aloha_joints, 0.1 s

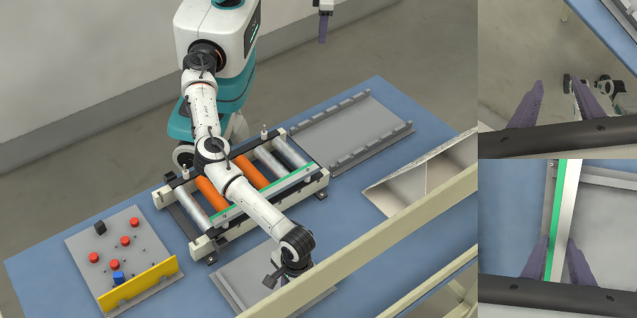R joints 82 70 -92 39 -84 81 -80, 420 -694 27, 0 0 -100, -75 66 0, 31. L joints 118 73 -106 130 -77 94 -115, 331 296 159, 0 0 -100, 16 -99 0, 52. Torso joints 380. Base. Camera 481 -1326 1248, -19 65 -74, 97 26 -2
[2.063, 1.280, -1.842, 2.267, -1.335, 1.638, -2.002, 0.41, 1.429, 1.217, -1.613, 0.686, -1.464, 1.422, -1.388, 0.24, 0.380, 0.000, 0.000, 0.000]

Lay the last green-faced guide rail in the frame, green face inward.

[2.063, 1.281, -1.842, 2.268, -1.336, 1.638, -2.003, 0.40, 1.445, 1.225, -1.611, 0.700, -1.475, 1.435, -1.382, 0.16, 0.380, 0.000, 0.000, 0.000]
